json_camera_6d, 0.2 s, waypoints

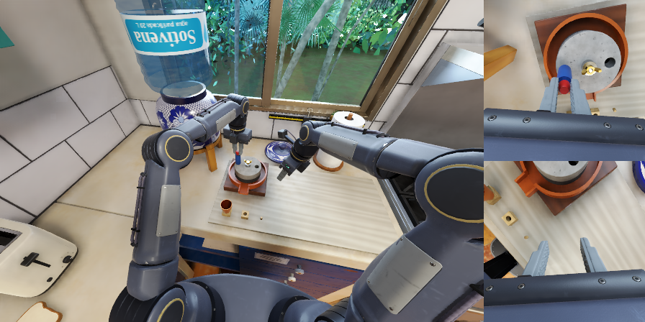R 163 48 649, -19 56 81, 68 -52 52, 45. L -18 -43 763, 0 71 70, 90 30 -30, 17. Base. Camera 695, 0 -71 -71
{"right": {"position": [0.163, 0.048, 0.649], "rotation": [-0.707, -0.649, 0.282, 0.682, -0.517, 0.518], "gripper": 0.045}, "left": {"position": [-0.018, -0.043, 0.763], "rotation": [0.427, -0.638, 0.641, 0.904, 0.300, -0.304], "gripper": 0.017}, "base": [0.000, 0.000, 0.000]}

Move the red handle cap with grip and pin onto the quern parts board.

{"right": {"position": [0.163, 0.048, 0.649], "rotation": [-0.708, -0.647, 0.283, 0.681, -0.519, 0.517], "gripper": 0.045}, "left": {"position": [-0.017, -0.045, 0.761], "rotation": [0.427, -0.640, 0.639, 0.904, 0.301, -0.303], "gripper": 0.000}, "base": [0.000, 0.000, 0.000]}
